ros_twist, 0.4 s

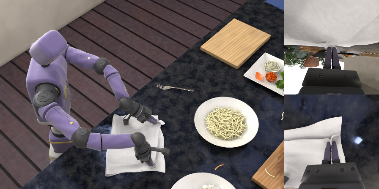R 469 -338 25, 23 -3 -97, -12 -99 0, 2. L 498 -113 24, 70 -9 -71, 12 99 0, 2. Camera 503 -1168 1440, -3 66 -75, 100 -3 -6

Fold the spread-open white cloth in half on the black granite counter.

right_twist: {linear: {x: 0.022, y: 0.012, z: 0.059}, angular: {x: 0.00, y: -0.01, z: 0.13}}
right_gripper: {position: 0.000}
left_twist: {linear: {x: -0.024, y: 0.012, z: 0.053}, angular: {x: 0.00, y: 0.00, z: 0.12}}
left_gripper: {position: 0.004}
